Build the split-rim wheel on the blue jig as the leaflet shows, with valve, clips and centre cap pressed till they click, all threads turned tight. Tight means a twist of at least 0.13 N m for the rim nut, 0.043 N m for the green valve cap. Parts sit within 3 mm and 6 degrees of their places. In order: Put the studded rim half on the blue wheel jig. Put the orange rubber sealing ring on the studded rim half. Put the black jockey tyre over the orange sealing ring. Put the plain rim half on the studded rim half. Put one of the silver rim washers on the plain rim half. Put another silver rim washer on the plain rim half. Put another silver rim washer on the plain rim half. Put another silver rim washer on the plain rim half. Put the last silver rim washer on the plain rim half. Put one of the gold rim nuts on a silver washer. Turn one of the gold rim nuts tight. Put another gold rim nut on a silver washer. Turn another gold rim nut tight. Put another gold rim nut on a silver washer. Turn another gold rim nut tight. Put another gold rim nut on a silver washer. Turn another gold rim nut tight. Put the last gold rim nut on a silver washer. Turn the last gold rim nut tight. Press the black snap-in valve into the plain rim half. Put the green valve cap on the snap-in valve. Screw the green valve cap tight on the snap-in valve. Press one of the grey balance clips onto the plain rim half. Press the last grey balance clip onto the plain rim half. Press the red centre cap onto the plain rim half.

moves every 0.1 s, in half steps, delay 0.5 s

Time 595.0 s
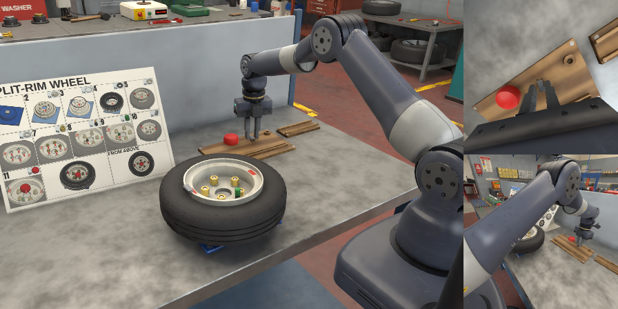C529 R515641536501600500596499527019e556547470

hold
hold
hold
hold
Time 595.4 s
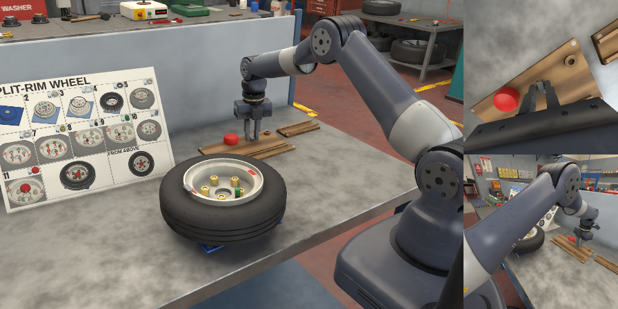C529 R515642536501600500596499527019e556548470

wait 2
R500472497
R500444493
R500420480501498502500
R498410464500496500500
R499412443500494500500
R503426425500494500500
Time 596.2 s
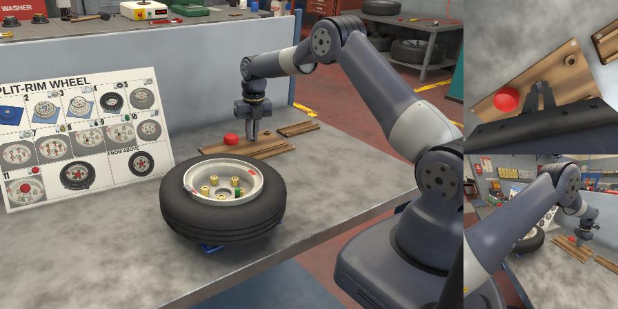C529 R515642536501600500596499527011e556548470

R504438412498492501500
R503452405497490500500
R501464399499490498500
R500476397499490498500
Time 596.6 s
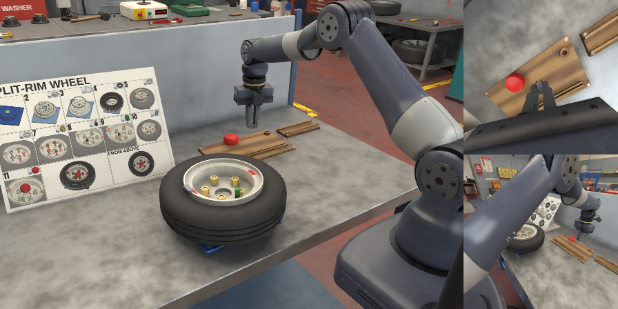C529 R514627532500600501596500529011e558538465

R499484393498490501500
R500488390498490501500
R502492390500488500500
R506496392499488498500
